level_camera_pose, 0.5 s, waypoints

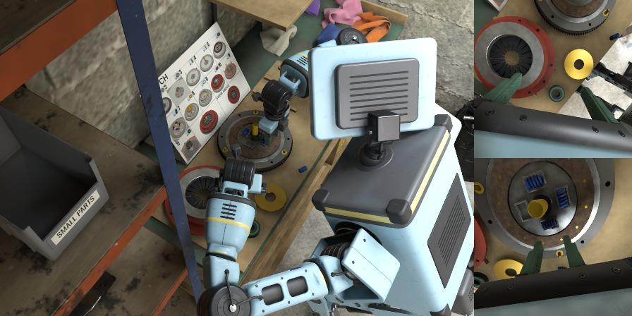R 116 1143 878, 0 100 0, 59 0 81, 38. L 12 1065 629, 4 94 34, 99 0 -11, 110. Base. Camera 1237, 0 82 57, 100 0 0
R529786470500600500559500581038 L503766407504594534599500489110 B500500500

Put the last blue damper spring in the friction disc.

R553791452500600500583500556038
